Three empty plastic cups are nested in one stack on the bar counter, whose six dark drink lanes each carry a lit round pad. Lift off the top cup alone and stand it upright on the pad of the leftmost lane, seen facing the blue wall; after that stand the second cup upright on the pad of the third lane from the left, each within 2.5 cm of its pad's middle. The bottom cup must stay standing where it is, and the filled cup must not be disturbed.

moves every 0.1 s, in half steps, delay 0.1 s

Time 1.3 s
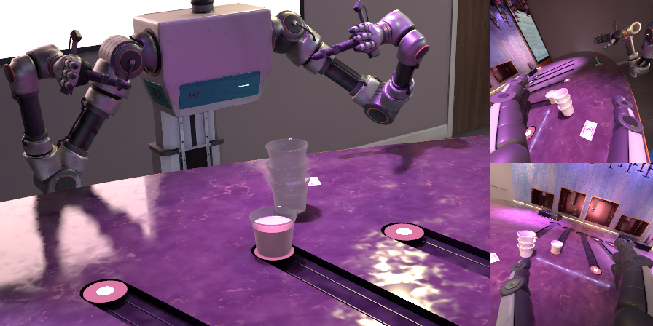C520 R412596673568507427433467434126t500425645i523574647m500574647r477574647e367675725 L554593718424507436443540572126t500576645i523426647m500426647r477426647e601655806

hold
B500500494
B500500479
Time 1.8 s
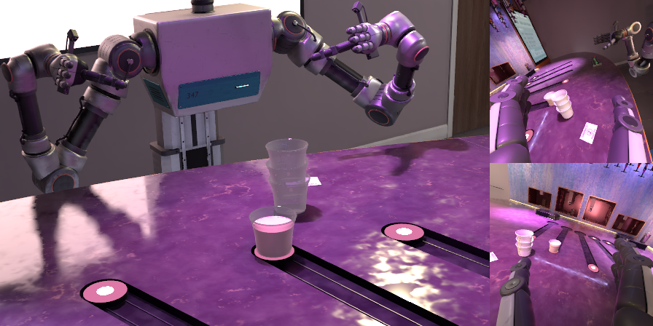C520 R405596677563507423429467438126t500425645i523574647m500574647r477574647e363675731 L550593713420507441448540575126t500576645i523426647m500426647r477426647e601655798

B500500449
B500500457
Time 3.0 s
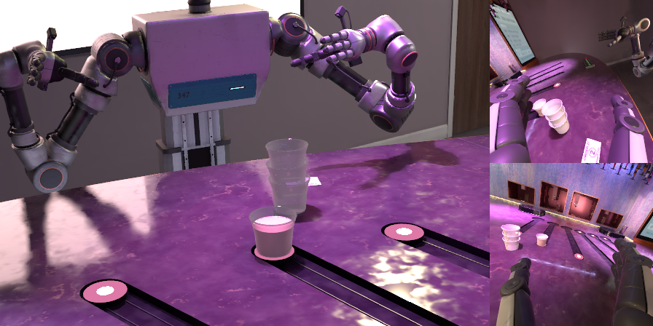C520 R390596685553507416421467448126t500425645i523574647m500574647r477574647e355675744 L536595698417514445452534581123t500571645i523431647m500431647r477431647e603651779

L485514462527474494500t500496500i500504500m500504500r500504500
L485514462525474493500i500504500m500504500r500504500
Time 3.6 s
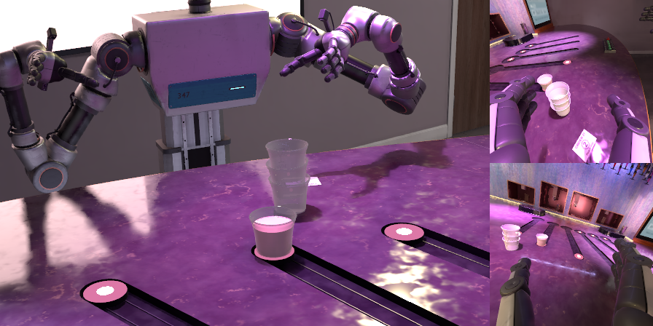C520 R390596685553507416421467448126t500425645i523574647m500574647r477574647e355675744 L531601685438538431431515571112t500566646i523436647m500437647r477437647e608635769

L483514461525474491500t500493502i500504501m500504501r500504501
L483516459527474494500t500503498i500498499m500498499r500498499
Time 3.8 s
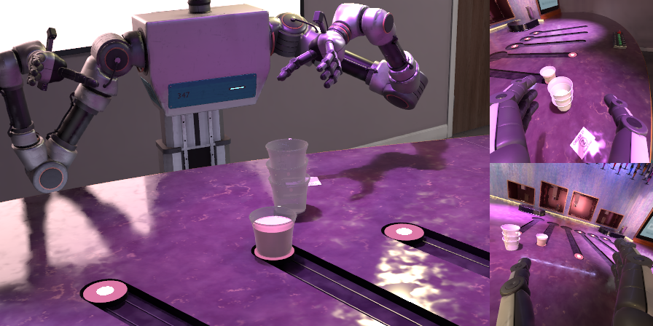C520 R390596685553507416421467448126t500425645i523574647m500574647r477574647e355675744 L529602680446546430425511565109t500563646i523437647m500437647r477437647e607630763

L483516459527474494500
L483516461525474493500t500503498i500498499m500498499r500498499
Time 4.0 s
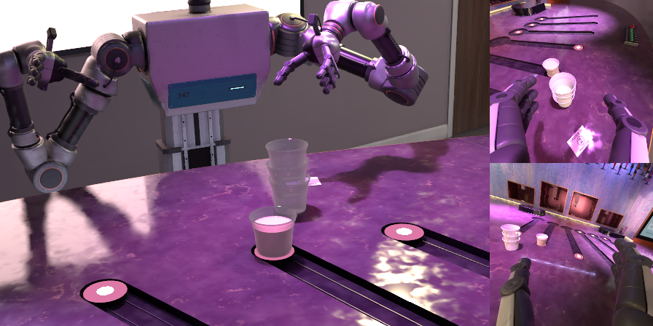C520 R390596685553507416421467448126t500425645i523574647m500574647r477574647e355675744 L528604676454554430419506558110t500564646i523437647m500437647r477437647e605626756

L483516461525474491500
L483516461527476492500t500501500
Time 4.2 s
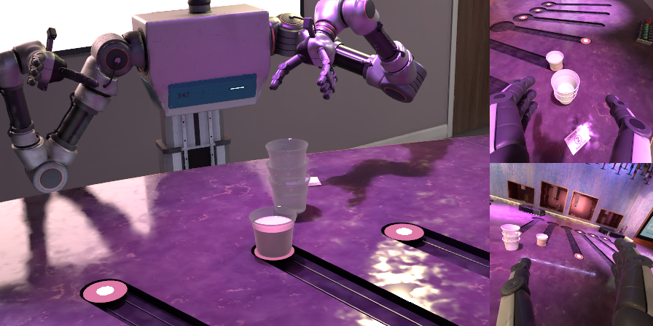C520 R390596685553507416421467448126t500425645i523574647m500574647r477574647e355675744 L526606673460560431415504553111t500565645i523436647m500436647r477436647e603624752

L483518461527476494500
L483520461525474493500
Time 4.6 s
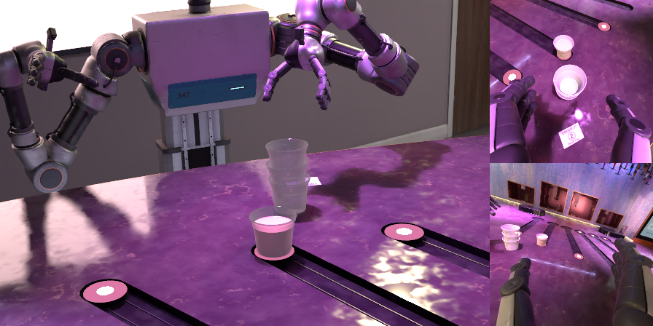C520 R390596685553507416421467448126t500425645i523574647m500574647r477574647e355675744 L523611663478577440406499534112t500566645i523436647m500436647r477436647e592614736

L485520462525474493500
L483522461525474493500
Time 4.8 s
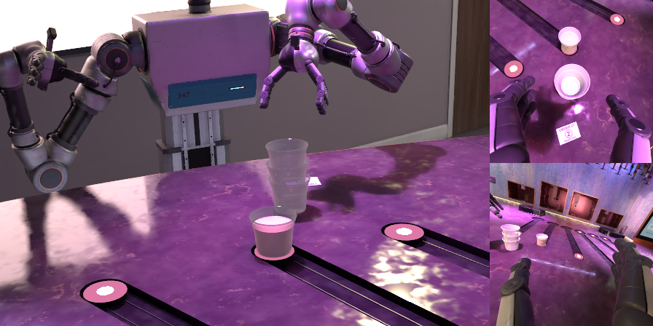C520 R390596685553507416421467448126t500425645i523574647m500574647r477574647e355675744 L521614659486583446403499524112t500566645i523436647m500436647r477436647e587610731

L483524459525476493500
L485526462523478493500e450464463
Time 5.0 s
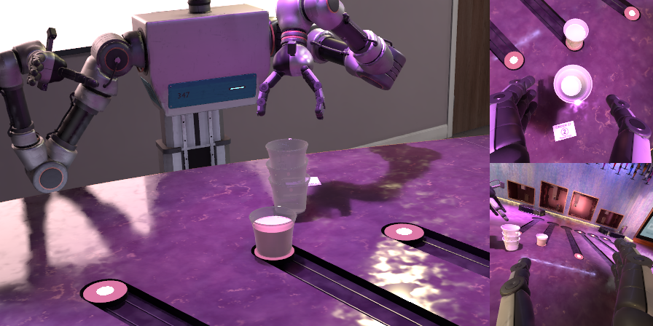C520 R390596685553507416421467448126t500425645i523574647m500574647r477574647e355675744 L520616656491587452401499517112t500566645i523436647m500436647r477436647e584608728

L488522468515484496500e469470478
L493516477506492499500
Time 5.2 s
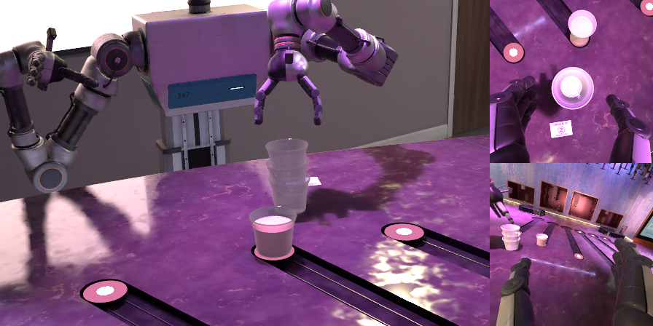C520 R389597685553507416421467448126t500425645i523574647m500574647r477574647e355675744 L518619651497591459400500508112t500566645i523436647m500436647r477436647e576603723

L497510490
hold
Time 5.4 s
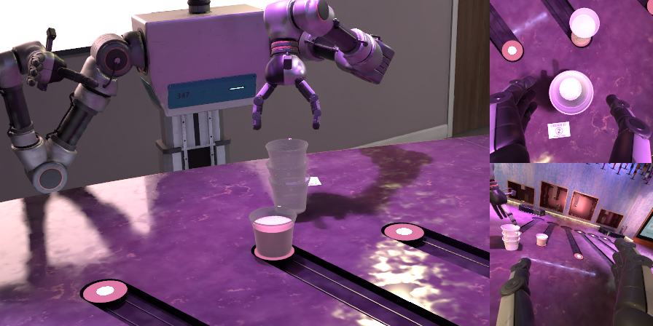C520 R390597685553507416421467448126t500425645i523574647m500574647r477574647e355675744 L517620650498592460400501507112t500566645i523436647m500436647r477436647e575603722

hold
hold
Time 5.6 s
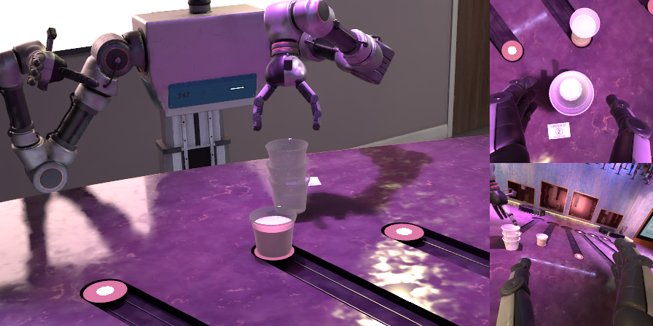C520 R390596685553507416421467448126t500425645i523574647m500574647r477574647e355675744 L518620650497592460400500507112t500566645i523436647m500436647r477436647e575603722

L498510498
L499522496
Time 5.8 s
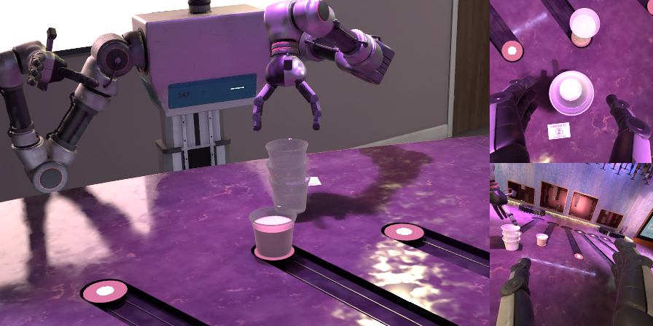C520 R390596685553507416421467448126t500425645i523574647m500574647r477574647e355675744 L517621649497592460400500507112t500566645i523436647m500436647r477436647e575604722

L501536496
L502544498500500498500t500497500i500503500m500503500r500503500
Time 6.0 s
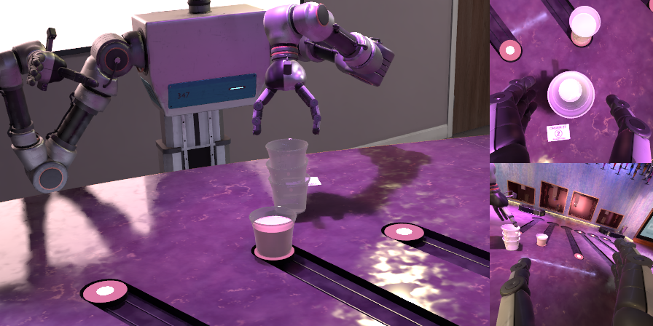C520 R390596685553507416421467448126t500425645i523574647m500574647r477574647e355675744 L517625649497592460400501507112t500566645i523436647m500436647r477436647e576606723

L502542500t500494500i500505500m500505500r500505500
L500534500i500505500m500505500r500505500
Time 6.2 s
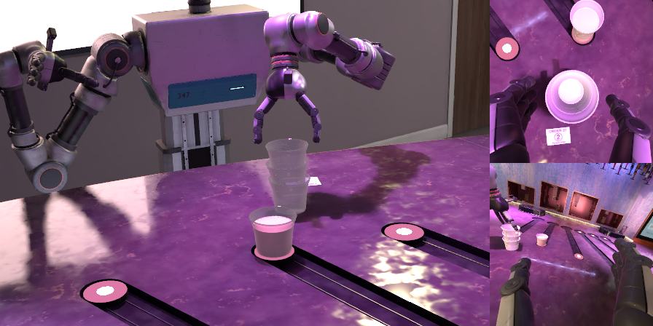C520 R390596685553507416421467448126t500425645i523574647m500574647r477574647e355675744 L518630649498592460400501507107t500564645i523439647m500439647r477439647e576608723

L498528500i500505500m500505500r500505500
L498520500t500498500i500505500m500505500r500505500
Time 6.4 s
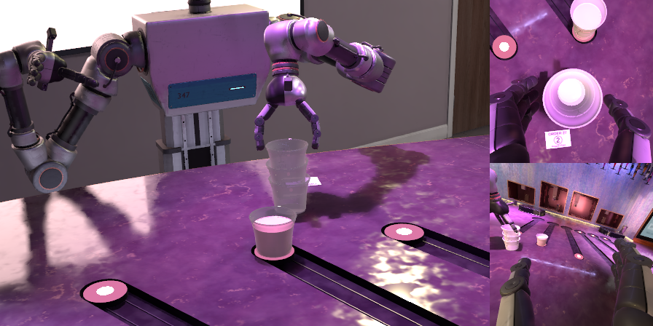C520 R390596685553507416421467448126t500425645i523574647m500574647r477574647e355675744 L517633649498592460400501507102t500561645i523442646m500442646r477442646e576610723

L500510500t500498500i500505500m500505500r500505500
Lt500497500i500505500m500505500r500505500
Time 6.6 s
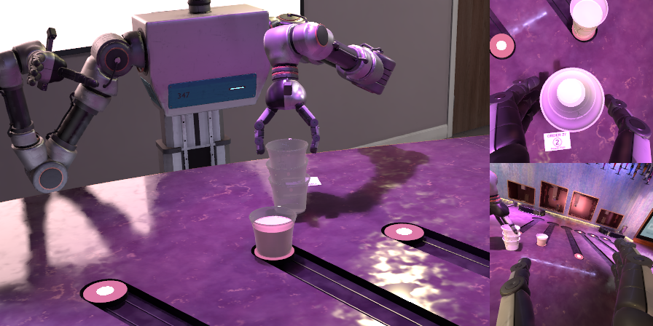C520 R390596685553507416421467448126t500425645i523574647m500574647r477574647e355675744 L517634649498592460400501507098t500560645i523445646m500445646r477445646e577611724

Lt500497500i500506500m500506500r500505500
Lt500496500i500506500m500506500r500506500
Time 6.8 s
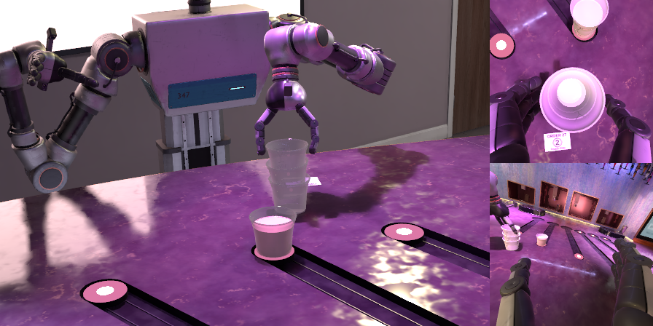C520 R390596685553507416421467448126t500425645i523574647m500574647r477574647e355675744 L518634649498592460400501507093t500558645i523448646m500448646r477447646e577611724

Lt500496500i500506500m500505500r500506500
Lt500496500i500505500m500505500r500506500
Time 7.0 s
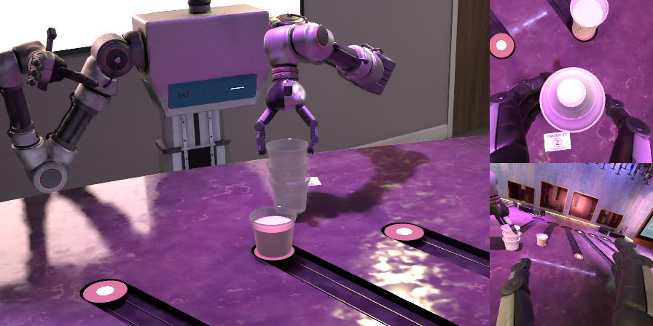C520 R390596685553507416421467448126t500425645i523574647m500574647r477574647e355675744 L517634649498592460400501507088t500556645i523451646m500451646r477451646e577611724

Lt500495500i500506500m500506500r500506500
Lt500495500i500505500r500505500e510478503
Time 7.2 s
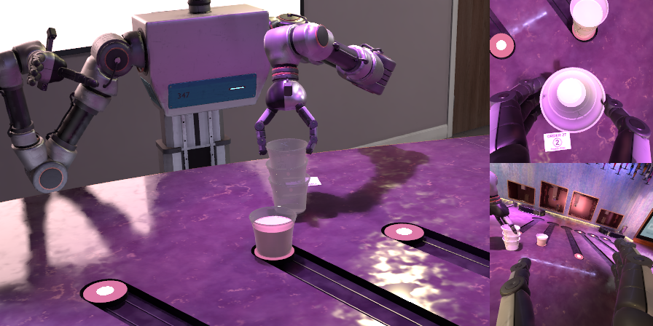C520 R390596685553507416421467448126t500425645i523574647m500574647r477574647e355675744 L518634649498592460400501507084t500555645i523454646m500453646r477454646e577611724

Lt500499500i500505500m500501500r500505500e517458506
Li500505500r500505500e517454506
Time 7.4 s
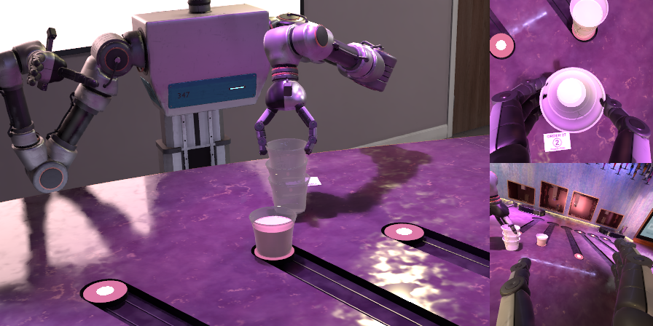C520 R390596685553507416421467448126t500425645i523574647m500574647r477574647e355675744 L517634649498592460400502507083t500554645i523456646m500453646r477457646e577609724

Li500500501r500505500
Li500499500r500505500
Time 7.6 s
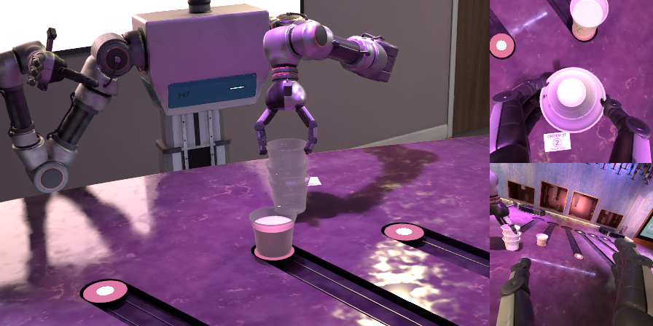C520 R390597685553507416421467448126t500425645i523574647m500574647r477574647e355675744 L518634649498592460400502507085t500555645i523457647m500453646r477459646e579603724

Lt500493500i500502500m500502500r500501500
Lt500489500i500504499m500504500r500502500
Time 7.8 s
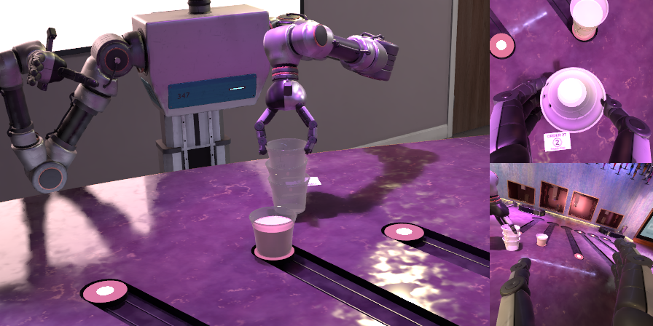C520 R390596685553507416421467448126t500425645i523574647m500574647r477574647e355675744 L517634649498592460400501507084t500555645i523457647m500453646r477460646e579603724

Lt500488500i500505500r500503500
L500500500t500490500m500505500r500504500
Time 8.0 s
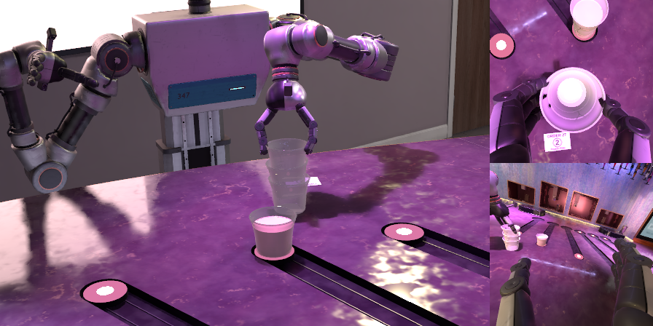C520 R390596685553507416421467448126t500425645i523574647m500574647r477574647e355675744 L518634649498592460400501507082t500552645i523457646m500453646r477459647e579603724

Lr500505500
L500494500t500492501i500505500
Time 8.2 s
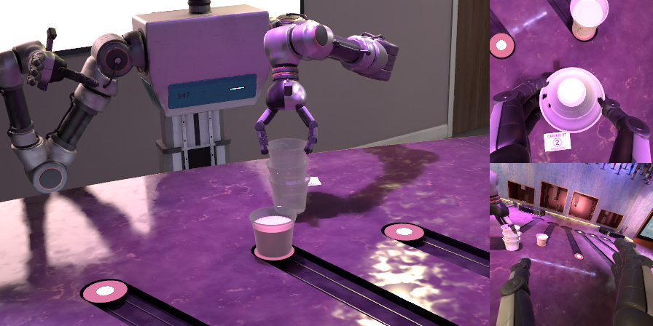C520 R390596685553507416421467448126t500425645i523574647m500574647r477574647e355675744 L518634649498592460400501507081t500551644i523457647m500453646r477459647e579603724

L500488500
L500486500
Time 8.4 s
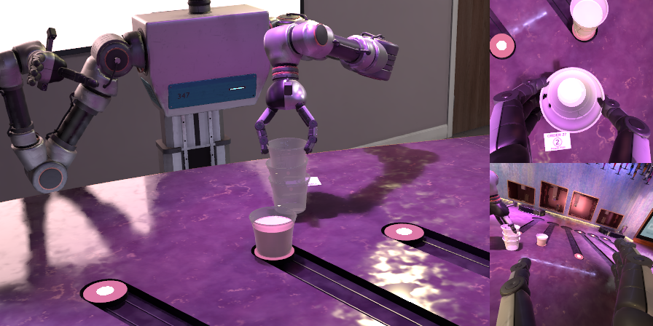C520 R390596685553507416421467448126t500425645i523574647m500574647r477574647e355675744 L518633649498592460400501507080t500551645i523457647m500453646r477459647e579602724

L500488500
L500492500
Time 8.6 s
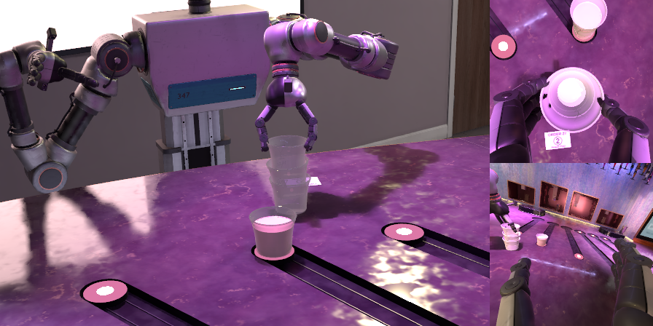C520 R390596685553507416421467448126t500425645i523574647m500574647r477574647e355675744 L518632649498592460400501507080t500551645i523457647m500453646r477459647e579601724

hold
hold
